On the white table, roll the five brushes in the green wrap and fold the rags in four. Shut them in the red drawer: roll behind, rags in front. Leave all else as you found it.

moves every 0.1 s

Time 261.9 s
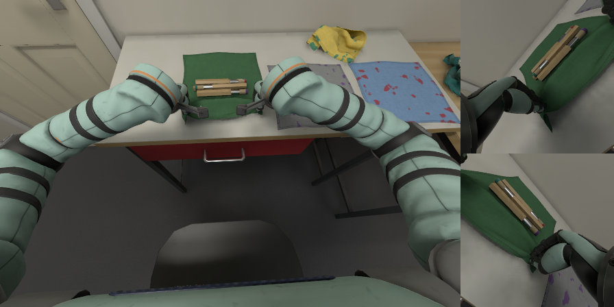C566 R520595330499600502494498600000t514538602i518547605m504543603e590577292 L471594325499600505505505400000t511460604i518462604m504462605e403576282 E497552

hold
hold
hold
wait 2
L500496499
L500492499
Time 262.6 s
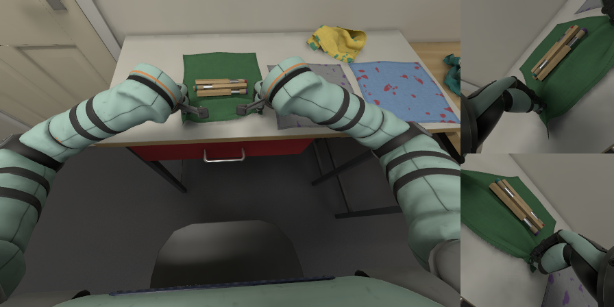C566 R520595330500600502493498600000t514538602i518547605m504543603e590577292 L471594325499600505505505400000t511459604i518462604m503462605e403576282 E497552

L500490499t507466479
L500490499i496521487e502498502
L500493499t505476487i498513493m501505496
L500496499499500500500t503489496i499505498m501502499
L500498498t502508500i500493501m500492501
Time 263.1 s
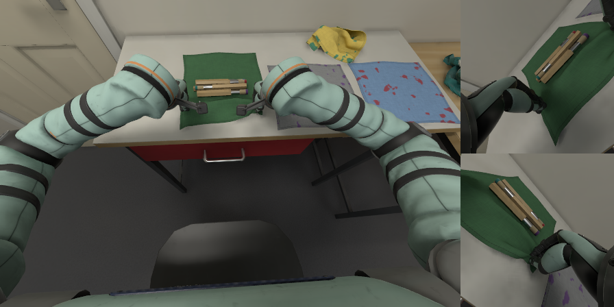C566 R520595330500600502494498600000t514538602i518547605m504543604e590577292 L471591325500600505505505400000t511459604i518460605m503461605e403574284 E497552

L500498498499500500500t502505501i500496501m500497501
L500498498t501509500i500494500m500492500
L501498498499500500500t501513501i500489500m500491501
L501498498t501518501i500486501m500486501
Lt501519500i499481500m500487500
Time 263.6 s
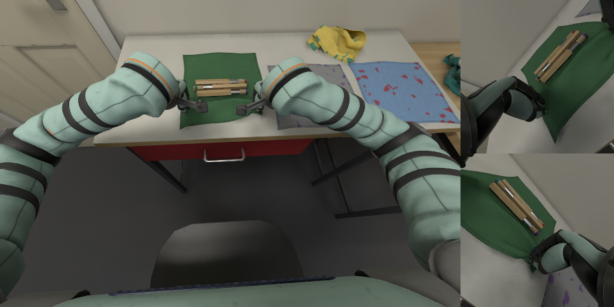C566 R520595330500600502494498600000t514538602i518547605m504543604e590577292 L471590324500600503505503400010t512472605i518449606m503450605e403573284 E497552

Lt500515500i499485500m500484500
hold
Lt500505500
hold
hold
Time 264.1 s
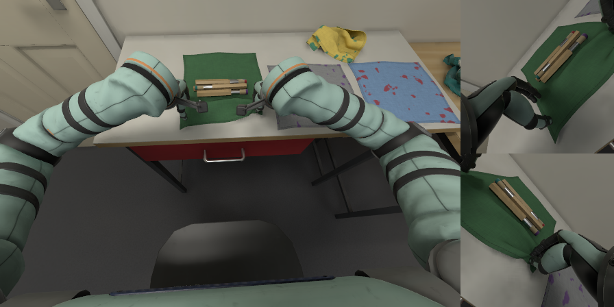C566 R520595330500600502493498600000t514538602i518547605m504543604e590577292 L471590324500600503505503400040t512487605i517435606m503435605e403573284 E497552

L500501497t500499500i500501500m500501500
L500503495t500498500m500501500
L500503495t501494499i500504499m500502499
L500503495t500499500i500501500m500501500
L501503497
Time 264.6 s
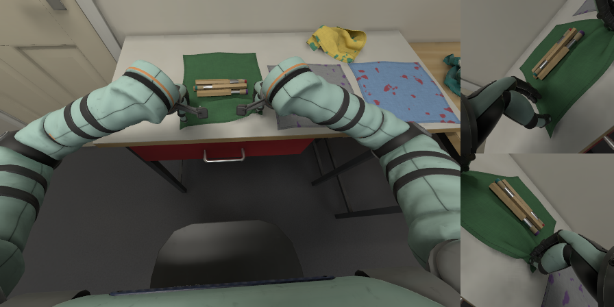C566 R520595330500600502493498600000t514538602i518547605m504543604e590577292 L471592323500600503505503400035t513484604i517437605m503436605e403575283 E497552

L501503498
L500502499
L500502499
L500502500
L500502500
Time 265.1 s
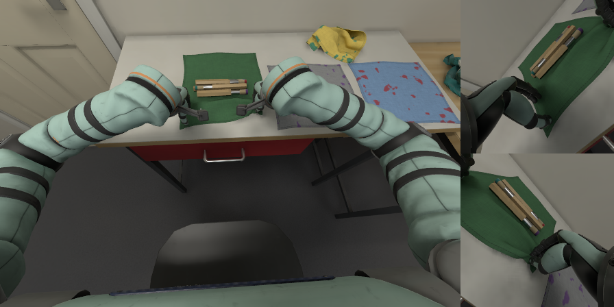C566 R520595330500600502494498600000t514538602i518547605m504543604e590577292 L471594323500600503505503400037t512486605i517436606m503436605e403576282 E497552

hold
hold
Lt500498500i500502500m500502500
L501501499t501493499i500506499m500503499
L501501500t502482496i500513497m500506498
Lt503471491i500519494m500509497
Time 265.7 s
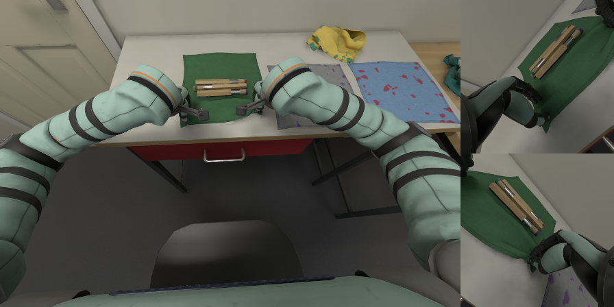C566 R520595330499600502494498600000t514538602i518547605m504543604e590577292 L471594323500600503505503400020t513475603i517445604m503440604e403576283 E497552

L500501500t503470488i500519493m500511497
L500500500t502481492i500512496m500509498
L500499501t501493498i500507499m500505500
Lt501496500i499506499
L500498500t501499501i499505499m500500501
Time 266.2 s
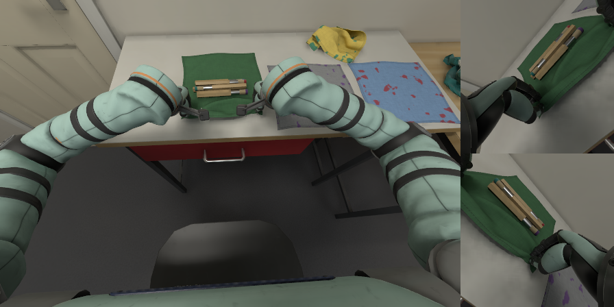C566 R520595330500600502494498600000t514538602i518547605m504543604e590577292 L471595324500600503505503400000t513462600i518451603m503450603e403577282 E497552

Lt500502502i499503500m500500501
Lt500504502i500502500m500500501
Lt500505503i500501501m500500502
Lt500505502i500500501
Lt500504502i500499501m500499501
hold
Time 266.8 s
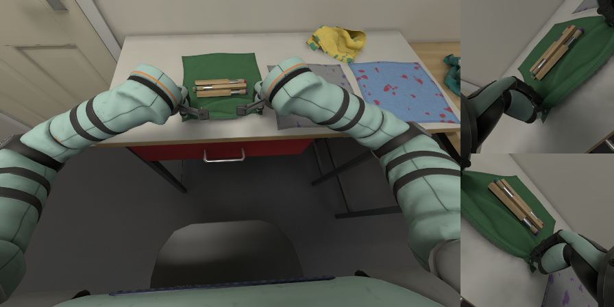C566 R520595330499600502494498600000t514538602i518547605m504543604e590577292 L471594324500600503505503400005t513469603i517452605m503450605e403576283 E497552

Lt500502501m500499501
Lt500503501
hold
L499500500t500503501i500498501
Lt500504501i500496501m500498501
L500500500t500505501i500496501m500497501
L500500500t500505501i500496500m500497500
Lt500505501i500496500m500497500
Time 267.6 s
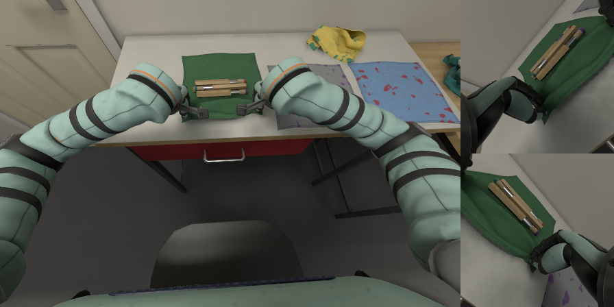C566 R520595330499600502494498600000t514538602i518547605m504543604e590577292 L471594324500600503505503400010t513471604i517449605m503449605e403576283 E497552

Lt500502500i501500500m500499500
Lt500496499i500504499m500502499
Lt501491498i500508498m500505499
L499500500t501485495i499511496m500506498
Lt502482492i499512495m500507497
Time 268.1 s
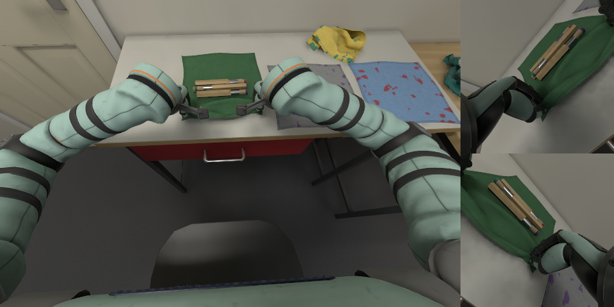C566 R520595330499600502494498600000t514538602i518547605m504543604e590577292 L471595324500600503505503400000t513465602i518453604m503451604e403576282 E497552

Lt503479489i499515494m500507497
L501498499i499514494
L501498500t504476486i500518491m501506497
Lt504475485i501520490m501506497
Lt505474485
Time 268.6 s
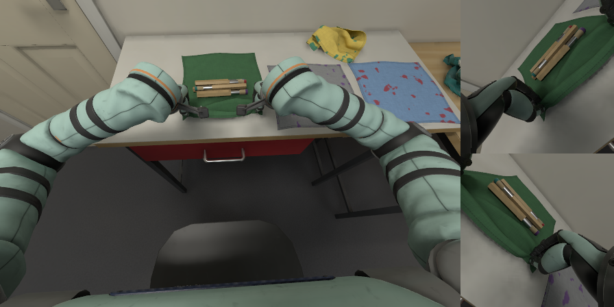C566 R520595330500600502493498600000t514538602i518547605m504543604e590577292 L471594325500600503505503400000t513464602i516452604m504455602e403576282 E497552

L500498499m500507498
Li499521490
Lm500507497
Lt503473484i499522489
Lm501507497
Li498522489
R500499499 L500497500499500500500
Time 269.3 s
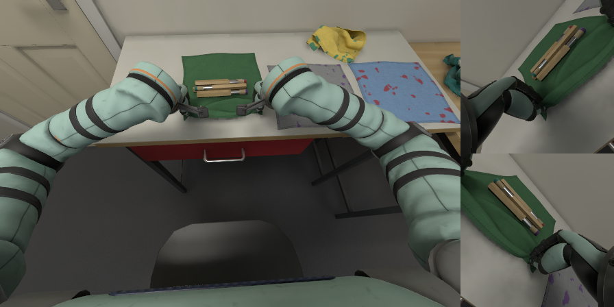C566 R520595330500600502493498600000t514538602i518547605m504543604e590577292 L471594325500600503505503400000t514463602i517453605m504457603e403576283 E497552

R500496500498500500500 L499494500498500500500m500507496
R500493500496500500500 L499492501497500500500t503472483i499523488
R499491500496500499500 L500490501496500500500
R500491500496500499500 L500490500496500500500
R500491500496500500500 L500490501496500499500
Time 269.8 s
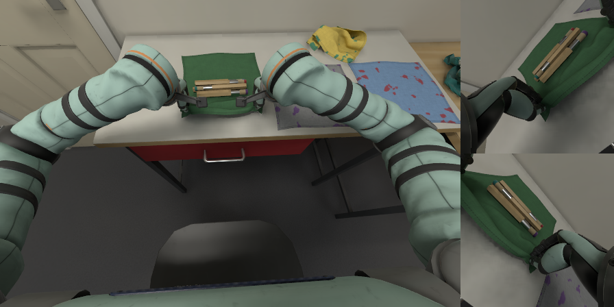C566 R520592330501600495493505600000t514538602i518547605m504543604e590573294 L471591325500600497505497400000t514464602i517453605m505458603e403572285 E497552

R500493500 L500493501497500499500
R500495499499500500500
L501498499
hold
R500499499
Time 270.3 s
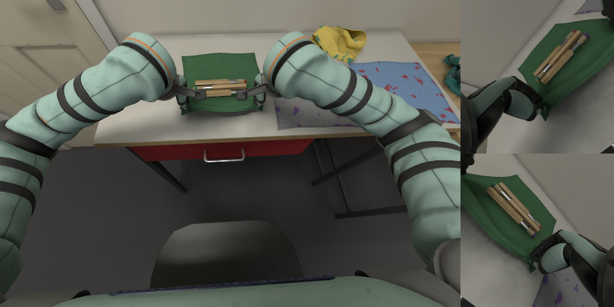C566 R520590330500600493493507600000t514538602i518547605m504543604e590571295 L471589326500600494505494400000t514464602i517453605m505458603e403570286 E497552

hold
R500499499
R500500499
hold
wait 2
R500495502497500500500 L499496501496500500500
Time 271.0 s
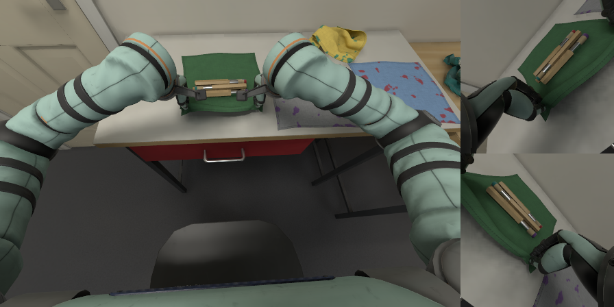C566 R520591330500600493493507600000t514538602i518547605m504543604e590571295 L471589326500600494505494400000t514464602i517453605m505458603e404570286 E497552

R499492505493500500500 L499493504493500500500
R499491506492500499500e493492507 L499492506493500500500e506494506
R499491505493500499500 L500492506493500500500
R499491506493500500500 L500491505493500499500
R500492506493500500500 L500491506492500499500
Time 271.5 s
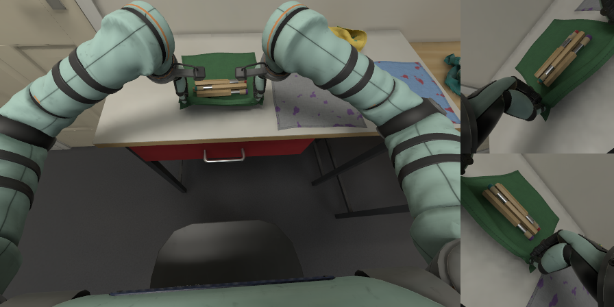C566 R520587333501598479494521598000t514538602i518547605m504543604e587566298 L471586328501598481505481402000t514464602i517453605m505458603e405565289 E497552

R500493508492500500500 L499491509491500499500
R499493512490500500500 L499492511490500500500
R499493514490500499500 L499494512490500500500
R499493514490500499500 L500494512490500499500
R499493513490500500500 L500494512490500499500
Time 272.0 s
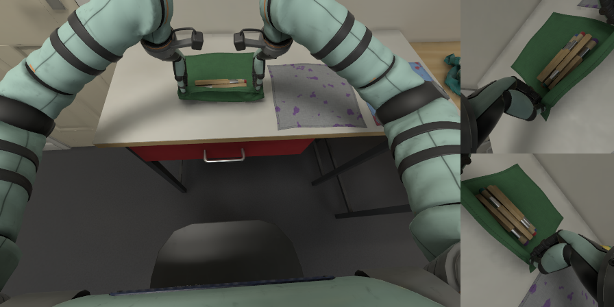C566 R519584339502592461494539592000t514538602i518547605m504543604e582559302 L470582334502593462505462408000t515464602i517453605m505457603e409558293 E497552

R499493513490500500500 L500495512490500499500
R499496512490500499500 L500497511490499500500e516496508
R499499510490500499500 L500498511491500500500
R499501510490500500500 L499499511491500499500
R499501511491500499500e479497504 L500500510490500499500
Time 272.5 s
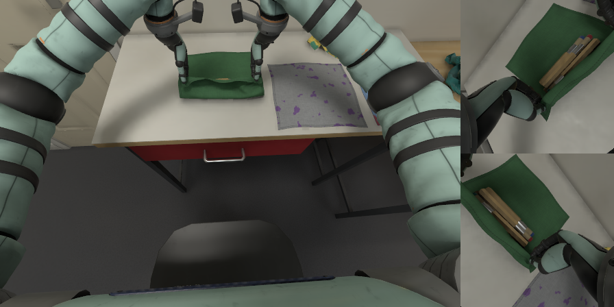C566 R519583345503582443495557582000t514538602i518547605m504543604e574554305 L470581340503583444504444417000t515464602i517453605m505457603e417554296 E497552

R499501510491500499500e477497504 L500501509490500500500
R500500508490500500500 L499501509490500500500
R500502508490500499500 L499503508491500499500
R499504508491500499500e476489504 L500504507491500499500e521491506
R499505508491500499500 L499504508491500500500
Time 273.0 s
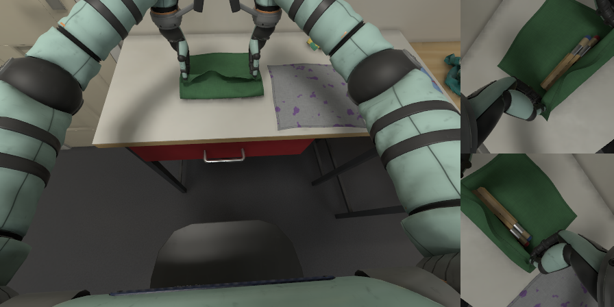C566 R518585350504569428495572569000t514538602i518548605m504543604e563550307 L470583346504570429503429430000t515464602i517453605m505457603e427549300 E497552

R500504507492500500500 L499503508491500500500
R500504506492500500500 L500503506492500500500
R500503506492500499500 L500503505493500500500
R500502501495500499500 L499502501495500500500
hold
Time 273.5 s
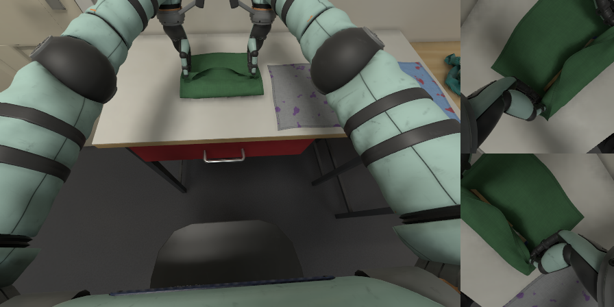C566 R518588354504557418496582557000t514538602i518548605m504543604e542543306 L470585350505558419503419442000t515464602i517453605m505457603e445544301 E497552

hold
hold
hold
hold
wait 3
R502498495
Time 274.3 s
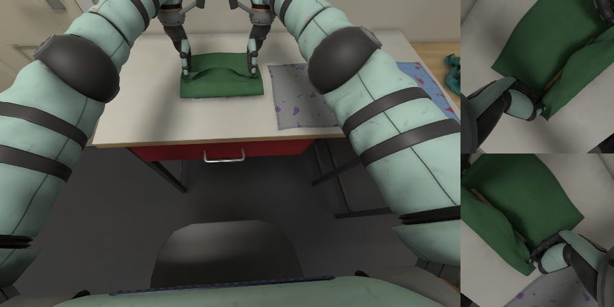C566 R518588355505557418496582557000t514538602i518548605m504543604e542542307 L470585350504558419503419442000t515464602i517453605m505457603e446544301 E497552

hold
hold
hold
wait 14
R501500497502500500500 L500500497502500500500
R501502498504500500500 L500502499504500500500
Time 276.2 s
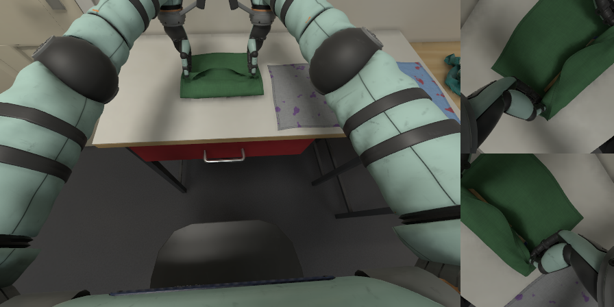C566 R518589355505559419496581559000t514538602i518548605m504543604e543543307 L470586351504560420503420440000t515464602i517453605m505457603e445544301 E497552

R501502498505500500500 L499503500505500500500
R501502498505500500500 L499502500506500500500
R501502499506500501500 L499502499506500500500
R501501499505500501500t503526485 L498501499505500500500t503472484
R500499498503500501500t502519491i499482492m500495498 Lt502479490i499517492m499504498
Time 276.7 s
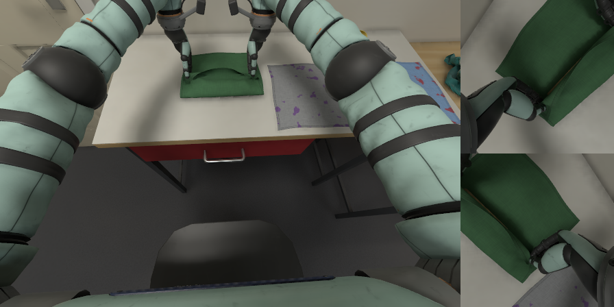C566 R518591357505566425496575566000t514538602i518548605m504543604e552548308 L470588352504567426503426433000t515464603i517453605m505457603e438548301 E497552

Rt499504499i499493497m499502500 Lt499494498i500507497m499498500
Rt499492502i500500499m499506501 Lt498506502i500499500m499494502
Rt499490503i502501500 Lt497507502i498498500m499493502
Rt498489503m500506502 Lt497508502m499494502
Rt499492501i501503500m500505501 Lt499506501i500497501m500496501
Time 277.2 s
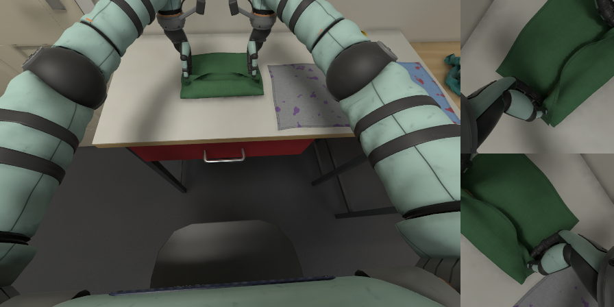C566 R518591357504567426495574567008t513529605i518549605m503549605e553548308 L470588352504567426503426433007t513470605i518451605m503450605e438548301 E497552

R501497497i500504500m500504500 Lt499505500i500496500m500496500
Lt500503500
Rm500501500
Rt500498500i500502500m500502500 Lt500501500i500498500m500499500
Rt500497500i500503500m500504500 Lt500504500i500496500m500497500
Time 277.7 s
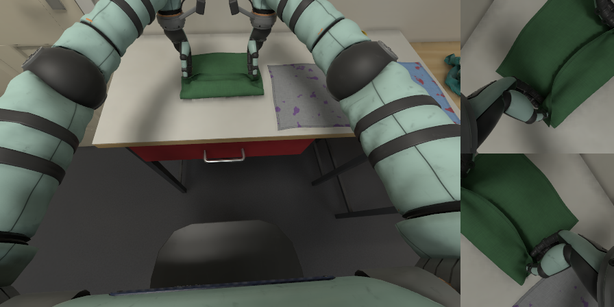C566 R518590357504567426495574567016t512525605i518553605m503553605e553548308 L470588352504567426503426433015t512474605i518447605m503447605e438548301 E497552

R501497497i500503500 L500497497m500497500
hold
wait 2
Rt501497500i500502500m500502500 L499498497t500502500i500498500m500498500
R500497497t501496500i500504500m500503500 Lt501503500i500497500m500496500
L499497497i500497500
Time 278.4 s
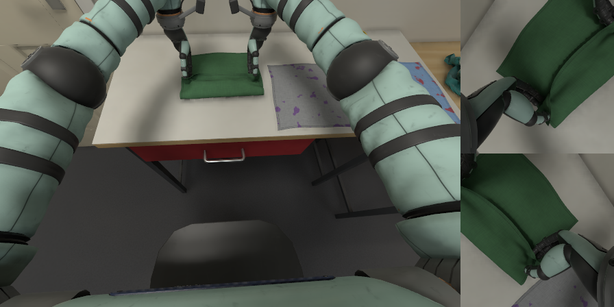C566 R518590357504567426495574567025t513520605i518558605m503558605e553548308 L469588352504567426503426433025t513479605i518442605m503442605e438547301 E497552

R501497496t500498500
Lt500501500
R501498497
hold
L500498497
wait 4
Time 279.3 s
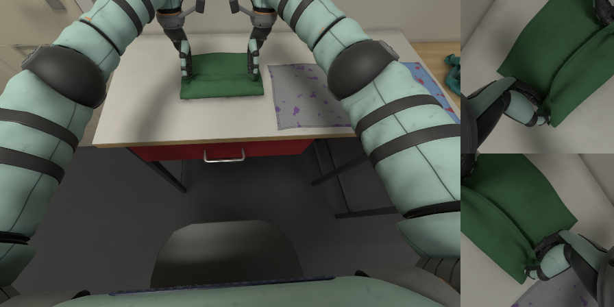C566 R518590357504567426495574567028t513519605i518560605m503559605e553548308 L469588352504567426503426433028t513481605i518441605m503440605e438547301 E497552

R501498496 L500498496
R501497495 L500498495
hold
hold
R501498501503501500500 L499498501504500500500
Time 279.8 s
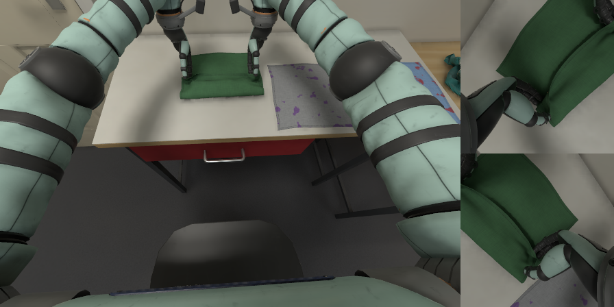C566 R518589356504567426495574567028t513519605i518560605m503559605e554548308 L470588352504568427503427432028t513481605i518441605m503440605e437548301 E497552

R500498505506501500500 L499498505507500501500
R500498507508500500500 L499497507508500501500
R500498507508499501500 L499497506508500500500
R500498506508500501500 L499498506508500500500
R500498507509500500500t500499500i500501500m500502500 L499498507508500500500t500502500i500499500m500499500
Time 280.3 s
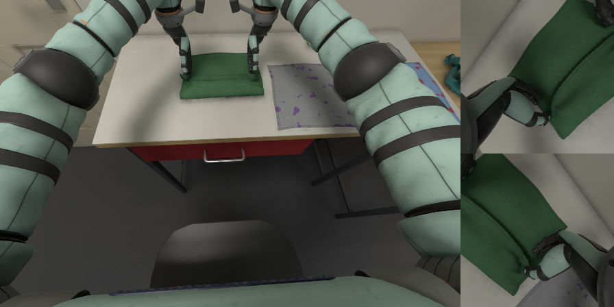C566 R518589362504577437495564577028t513519605i518560605m503559605e556548308 L469588357503578438504438422028t513481605i518441605m503440605e434548301 E497552

R499496509511500501500 L498497509511500500500
R498494511513500501500t500498500i500502500m500503500 L498495511514500501500t500502500i500498500m500498500
R498494511515500501500t500498500 L498494513515500501500t500502500i500498500
R499495511516500501500t500497500i500502500m500502500 L499494513515500501500i500498500m500498500
R500495510515500501500i500502500 L499495513515499501500t500502500i500498500m500498500
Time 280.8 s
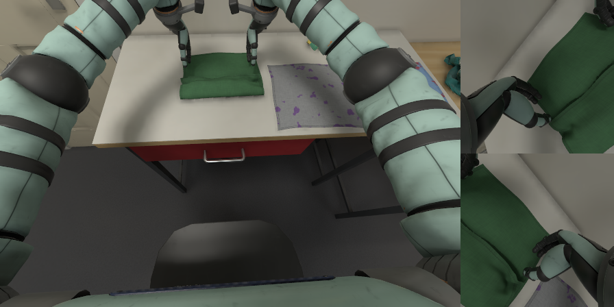C566 R517588370503591459494541591033t513517605i518562605m503563605e562550308 L468586366502592460505460409033t513483605i518438605m503438605e429550300 E497552

R499495510515500501500 L498496513515500500500
R499498510515500501500 L498497512515500500500
R500500511515500501500 L498499511515500501500
R501500511515500501500 L499500511515500501500
R500501511515500501500 L498500511515500501500
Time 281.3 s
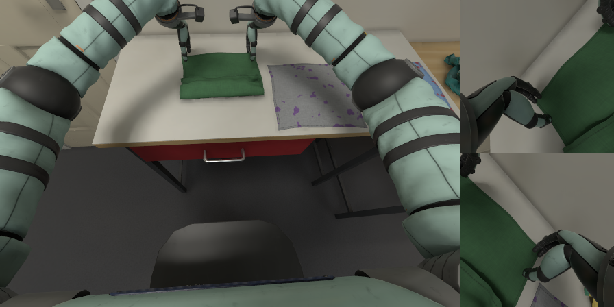C566 R517588378501599486494514599035t513515605i518563605m503563605e568554306 L467586374500599487505487401035t513484605i518437605m503437605e423553298 E497552

R500501512515500501500 L498500511515500501500
R499501510513500501500 L499500511514500500500
R499499505508500501500 L500500506508500500500
L500499501503500500500
hold
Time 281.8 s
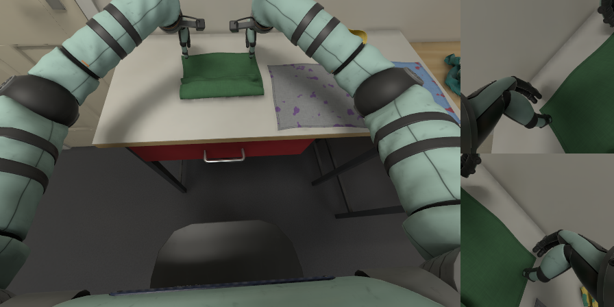C566 R517588383500600501494499600035t513515605i518563605m503563605e571557305 L467587379500600503505503400035t513484605i518437605m503437605e421556297 E497552

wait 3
R500499500 L500499499
R500499501 L499499500
hold
L500498499
hold
hold
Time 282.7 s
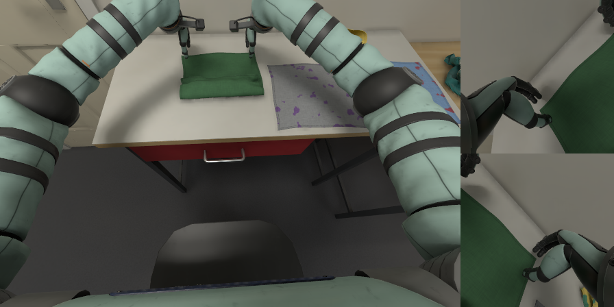C566 R516588383500600501494499600035t513515605i518563605m503563605e570557305 L466587379500600503505503400035t513484605i518437605m503437605e421556297 E497552

R499503499 L499503497
R499508499t500501500i500499500m500499500 L499507496i500501500m500501500
R499510499 L499509495
R499509499 L499509495
R500506498 L499506497
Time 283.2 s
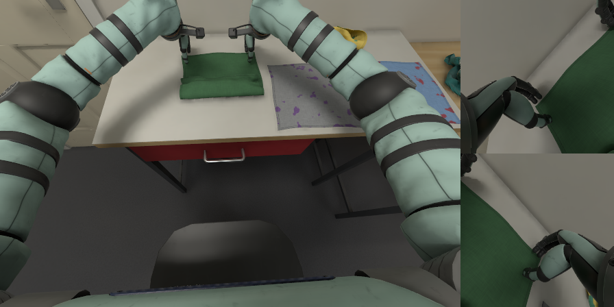C566 R516593384500600501494499600034t513516605i518563605m503562605e570559305 L466592378500600503505503400035t513484605i518438605m503437605e419559296 E497552

R500503498 L499503498
R500501498 L500502498
R500501498 L500502498
R500502499 L500502499
R500503499 L500502499t500498500i500502500m500502500
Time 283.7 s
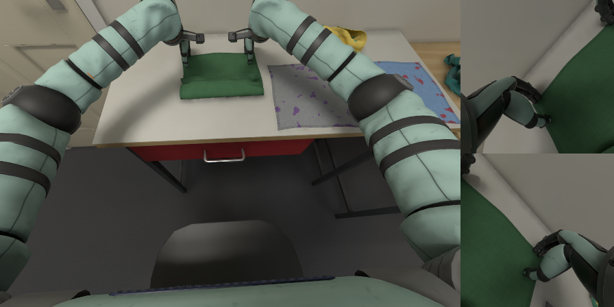C566 R516594384500600501494499600033t512517604i518563605m503562605e570560305 L466594378499600503505503400035t513485605i518438605m503437605e419560296 E497552

R500503498t501505500i500497500m500499500 L500502498t500495499
R501503497t500501500i500498500m500498500 L500502498t500497500m500502500
Rt501504500i500497500 L499502498t501495500i500502500
R500503498t501515497i499490498m500494499 L499502498t501486497i500509498m500505498
Rt503527491i499482495m500490497 L500502498t503473491i499517495m501510497
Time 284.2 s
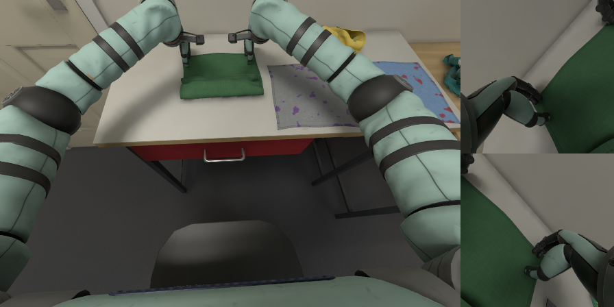C565 R516595383500600501494499600024t512522604i518558605m503560605e570561306 L466594378500600503505503400025t513479604i518442605m503440605e419561296 E497552

R501502499t504532486i499478492m501488496 L500502498t503471489i499519494m501511497
R501501498t503522489m501490497 L500500497t499507502i500497502m500501501
R501500496t502513494i500490496m500495499 Lt499507504i500497502m500498502
R500500496t501511495i500490497m500497500 L500499496t500497499i500505499m500501500
R500500496 L500500497t502483493i500511496m500506498
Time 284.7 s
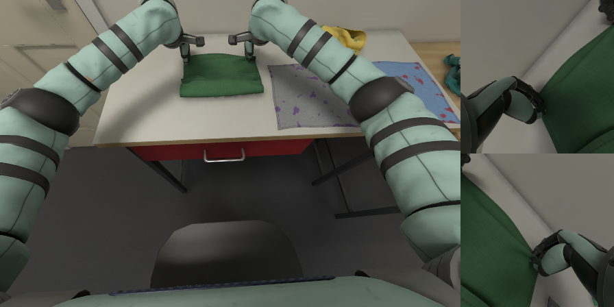C566 R516595382500600502494498600000t514538600i517549603m504548602e571561305 L466595376500600503505503400005t513466602i517452603m504447604e418561295 E497552

R500500497500500500500t501511496i500489497m500497500 L500499498t502484493i500511496
Rt501513494i500487495m500496499 L500498498t502486493i500510496m500506499
R500501497t502515493i499487495m500495499 L499498497t503487493i499511495m500504499
Rt502518491i499485494m500494498 Lt503484492i499514494m500505499
R500501497i498485494m500494498 L500498498t503484491i499515493m500506498
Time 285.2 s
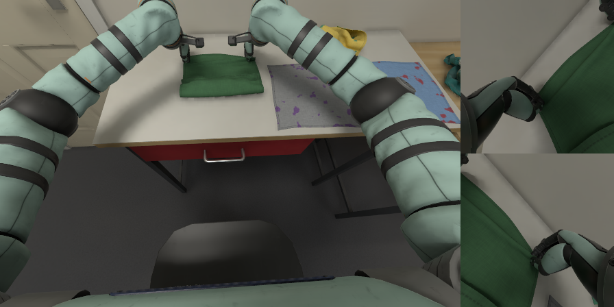C566 R516595381500600502494498600000t513539600i518547603m504547603e572561305 L466595376500600503505503400000t513458599i517454603m504454602e417561295 E497552

R501500498t503520489i498483492m500493497 L500498498t504483491i499516493
R501500498t504522487i498482491m500493497 L501498498t504482490i498517492m500507497
Ri500481491m501492497 L501498498
Rt504523487i498481491 Lt505482489i498516491m501507497
Lt501511506i499495503m501498503
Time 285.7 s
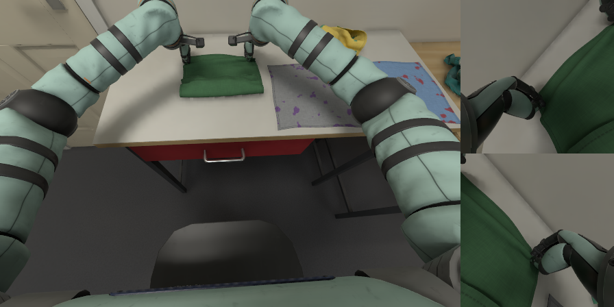C566 R516595381500600502494498600000t513539601i518546604m504545603e572561304 L466594375500600503505503400000t511455599i518459602m503455603e417561295 E497552

Rt504524486i498481490m500492496 Lt501508506i500497503m501501503
Ri498480490m500491496 Li500499502
Lt502503503i500504500m500504500
Rt505524485 Lt501501502i500505499m500506500
Rt505525485i498479489 Li500506499
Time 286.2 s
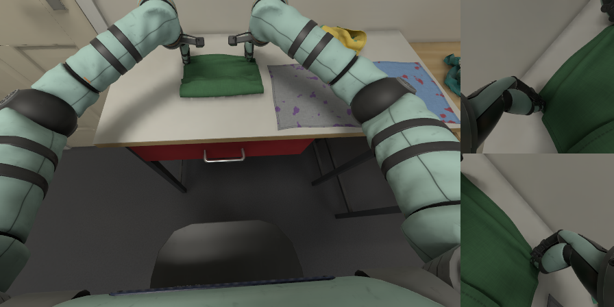C566 R516595381500600502494498600000t513539601i518546605m503545604e572561305 L466594375500600503505503400000t511458603i519456606m503456606e417561295 E497552

Lt502499500i499505498m500503498
Lt503485494i497514495m501508496
Rm501490495 Lt505473485i496522489m501512493
L500499499t507468480i496525486m501515492
Rt505526484 L501496498
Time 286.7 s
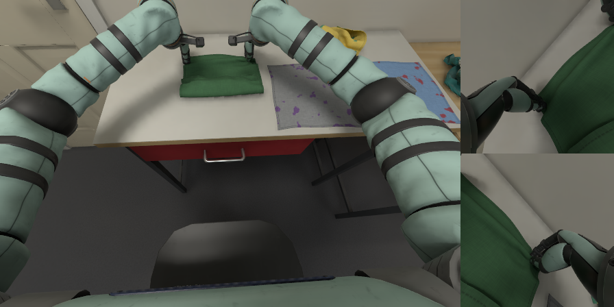C566 R516595381500600502494498600000t513539602i518545605m502544604e572561305 L466594375499600503505503400000t511456603i518460605m504458606e417561295 E497552

Ri498478488 L501493498
L500491499t506469480
L500492499t506472483i497520488m501512493
Rt505526484 L500495499t503488493i498509495m500502497
L500497500t502501499i499501499m500500498
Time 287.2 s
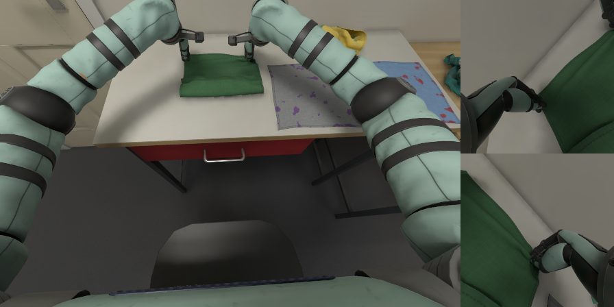C566 R516595381500600502494498600000t512540602i518545605m502544604e572561305 L466591375500600503505503400000t511456603i517460605m503458606e417560295 E497552

L500498501t502513501i500490501m500491500
Lt503510502i501496501m501498500
L500498500501500500500t502515502i501490501m501494500
L500498500t503519503i500486501m500491500
L500498500t502519501i500484500m500487499
